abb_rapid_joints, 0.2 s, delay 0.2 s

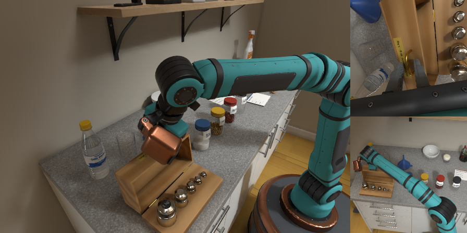R joints -59 14 71 -17 84 -31, 522 629 167, 34 0 -94, -94 0 -34, 22. Camera 212 925 530, 54 -65 -53, -78 -63 -1
MoveAbsJ [-58.6,14.2,71.5,-17.2,83.7,-31.3], vmax, fine, tool0;
g_MoveTo 21.7;

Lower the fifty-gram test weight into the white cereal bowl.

MoveAbsJ [-58.5,9.5,75.0,-10.7,88.4,-31.9], vmax, fine, tool0;
g_MoveTo 26.7;
